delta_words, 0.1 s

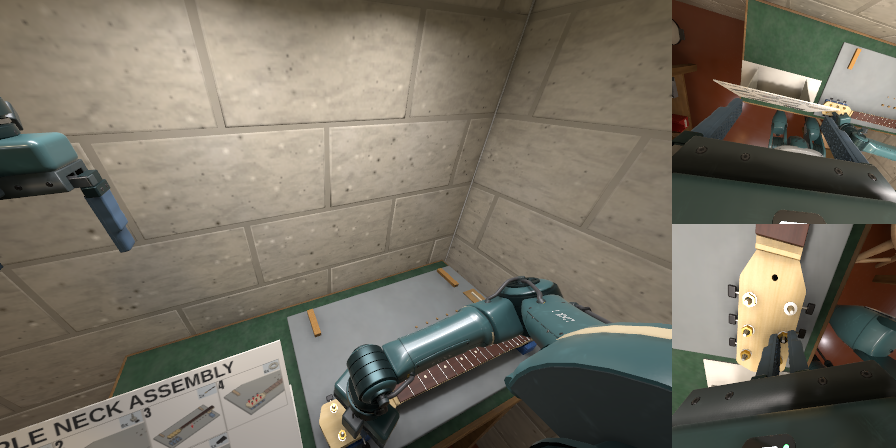R 50 582 168, -2 100 -1, 73 1 -69, 12. L -315 161 198, 0 100 0, 93 0 37, 110. Base. Head -22 32. Camera 650, 0 53 85, 100 0 0

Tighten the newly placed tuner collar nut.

R up 1 away 1 cw 28 close 5 L right 0 B500500500
